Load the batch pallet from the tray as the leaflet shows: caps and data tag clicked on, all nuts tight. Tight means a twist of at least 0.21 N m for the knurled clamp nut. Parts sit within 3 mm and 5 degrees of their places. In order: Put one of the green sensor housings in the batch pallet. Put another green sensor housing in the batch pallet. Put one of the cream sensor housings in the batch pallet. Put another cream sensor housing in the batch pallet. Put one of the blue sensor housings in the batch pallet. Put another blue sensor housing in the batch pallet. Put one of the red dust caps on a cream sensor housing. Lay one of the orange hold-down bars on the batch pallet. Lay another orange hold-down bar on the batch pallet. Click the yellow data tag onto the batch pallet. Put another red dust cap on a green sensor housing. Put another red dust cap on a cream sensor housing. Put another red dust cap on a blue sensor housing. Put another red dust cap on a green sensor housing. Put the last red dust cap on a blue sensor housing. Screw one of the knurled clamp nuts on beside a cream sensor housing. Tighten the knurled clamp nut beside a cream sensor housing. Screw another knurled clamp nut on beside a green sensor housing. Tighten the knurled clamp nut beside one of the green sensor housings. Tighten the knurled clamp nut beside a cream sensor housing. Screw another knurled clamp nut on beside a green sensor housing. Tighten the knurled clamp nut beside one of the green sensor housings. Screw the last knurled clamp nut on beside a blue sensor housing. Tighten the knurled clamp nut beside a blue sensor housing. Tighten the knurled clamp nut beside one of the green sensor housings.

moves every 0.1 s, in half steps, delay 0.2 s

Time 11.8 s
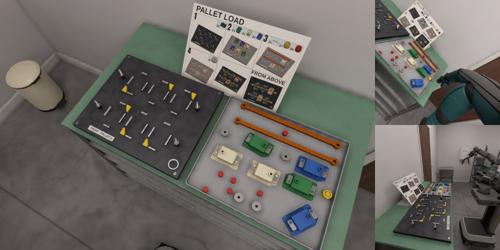C564 R548626211500600500544500590080t513490603i520589604m505589605e479620153

B526534497
B532543496
B536549495
B539553495
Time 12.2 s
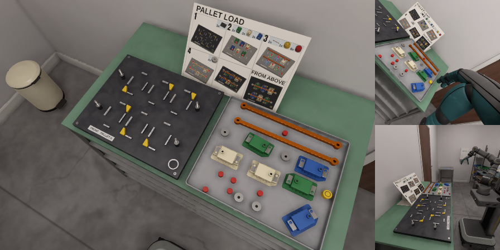C564 R542626222500600500545500589080t513490603i520589604m505589605e472620167

B541556495
B542557495
B541555495
B539552496
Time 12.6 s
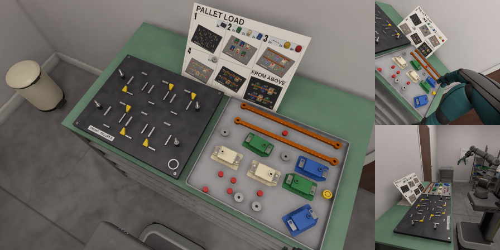C564 R530626244500600500546500589080t513490603i520589604m505589605e459620191

B535547496
B530540496
B523532497
B516522498
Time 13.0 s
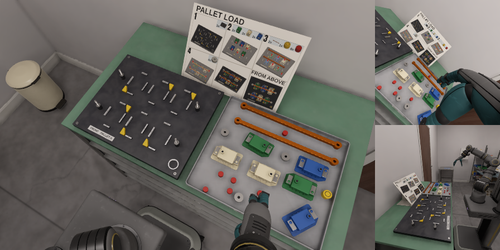C564 R519626266501600500547500588080t513490603i520589604m505589605e448620212

B509512499
hold
hold
hold
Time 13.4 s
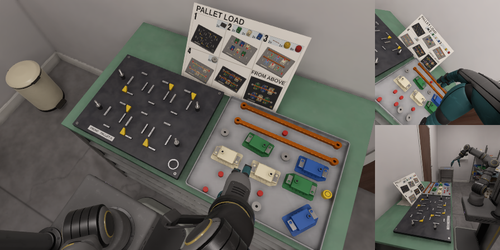C564 R515626275501600500548500588080t513490603i520589604m505589605e445620219

hold
hold
E510505
E535516
E566530
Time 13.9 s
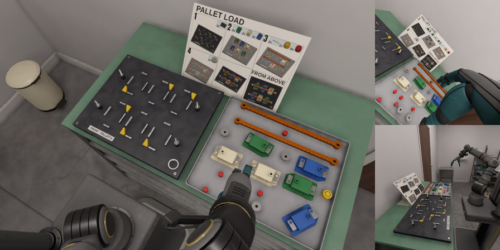C564 R515626274501600500548500588080t513490603i520589604m505589605e445620219

E587540
E587541
E564530
hold
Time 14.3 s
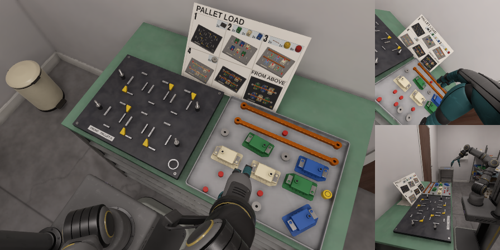C564 R516626274501600500548500588080t513490603i520589604m505589605e445620219

hold
hold
hold
hold
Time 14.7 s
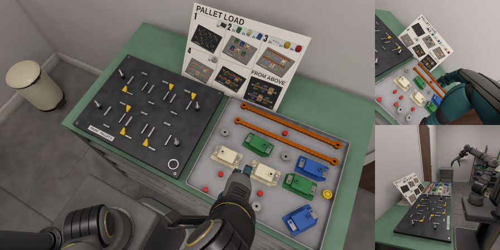C564 R516626274501600500548500588080t513490603i520589604m505589605e445620219

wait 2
R501496502499500498500
R499486503498502494500
R498470504497504488500e479484511
R494450506493506478500e466472521
R491432513491508470500e453460534
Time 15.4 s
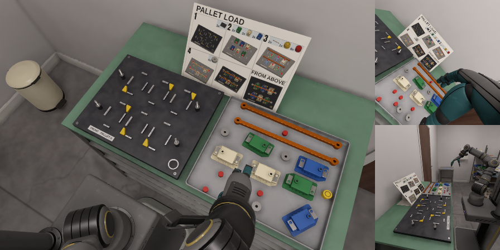C564 R515625274502600499548499588080t513490603i520589604m505589605e444620219

R488418522487508464500e444454547
R487412536482508460500e441448563
R491414557475506457500e441446579
R498426579470504455500e449446599
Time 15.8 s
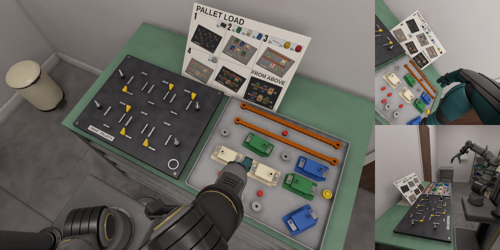C564 R514613276520598493552496586080t513490603i520589604m505589605e435612227

R512448601464500459500e461452614
R532476619460496466500e481460628
R558514629458492474500e508470637
R585554631459490483500e535484634
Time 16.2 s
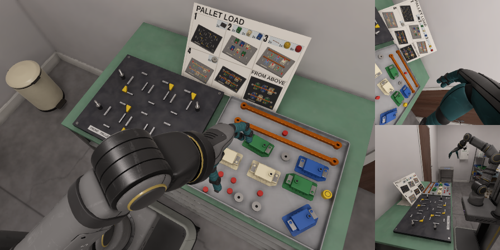C564 R514600289544587475552498585080t513490603i520589604m505589605e428603246

R611598619464488492500
R629638601471486502500e588514610
R642670576480486513500e609528587
R647694542489488521500e625542560
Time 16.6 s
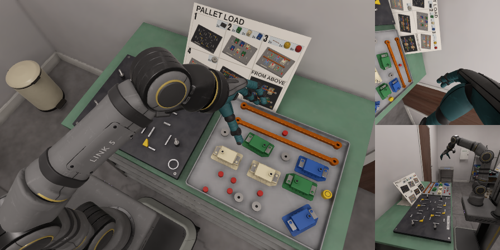C564 R529610311553574459548514587080t513490603i520589604m505589605e437602268

R642704512502492525500e632552530
R631706486512496526500e630562503
R615696465521500527500e623568477
R600680449529504524500e611572459
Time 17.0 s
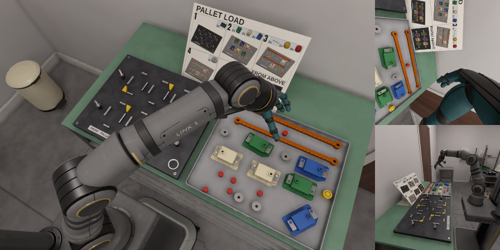C564 R553643318546578457540526588080t513490603i520589604m505589605e459611276

R585658440533508519500e595570445
R571634436534512516500e577568438
R558610438534512512500e560562438
R545586441530514510500e545554441
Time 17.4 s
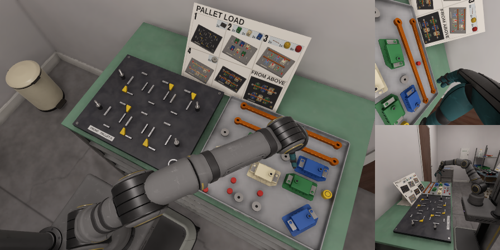C564 R570674310532589469539517590080t513490603i520589604m505589605e477623268

R535564450525512506500
R525544461518510503500
R516528476513506501500
R507512489507504500500
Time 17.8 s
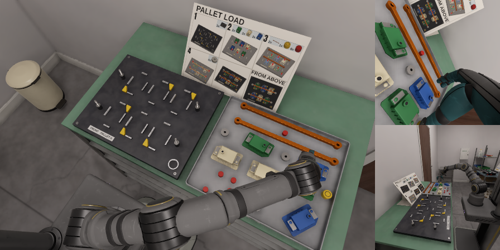C564 R578689300525595483546504589080t513490603i520589604m505589605e484632260

hold
hold
hold
hold
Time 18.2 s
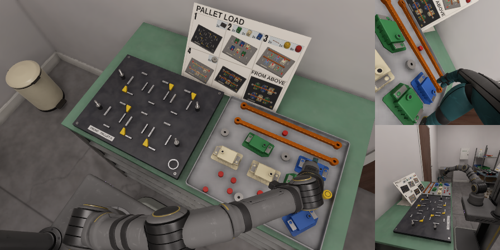C564 R579692298524596487548500588080t513490603i520589604m505589605e484633258

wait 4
R507522500
R512548497t500502501i500495501m500497500
R517580497t500508501i500489501m500492500
R514594496t500512501i500486501m500488500
R509584499499500498500t500511501i500489500m500488500
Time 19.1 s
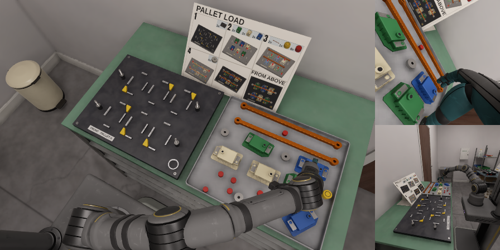C564 R581697297524596487548500588080t513490604i520585605m505588605e487637258

R503560501t500509501i500489500m500488500
R498532501t500505499i500489500m500488500
Rt500503498i500489500m500488500
Rt500506499i500488500m500488500
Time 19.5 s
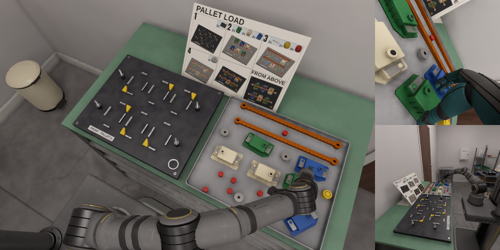C564 R582710297525596486548500588054t513504606i520570606m505572605e489642258

Rt500509500i500487500m500488500
Rt499500500i500498500m500499500
Rt500508500i499497499m500499499
Rt501516499i499495498m500497498
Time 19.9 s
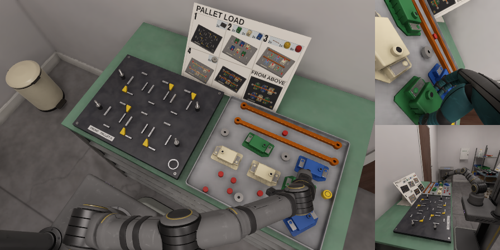C564 R582711297525596486548500588042t513505605i521559607m505560606e489642258

Rt502520498i499492497m500494497
Rt502518498
Rt501519498i499489498m500491498
R500496500t501518498i499489498
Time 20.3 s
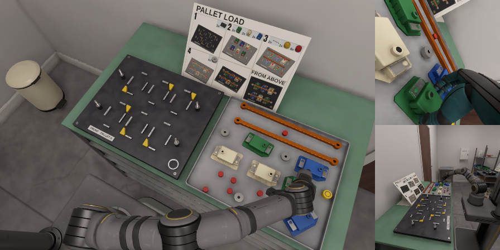C564 R582711297525596486548500588041t513507605i520561605m506562605e489642258

R500492500
R500486500
R501474502
R501466502
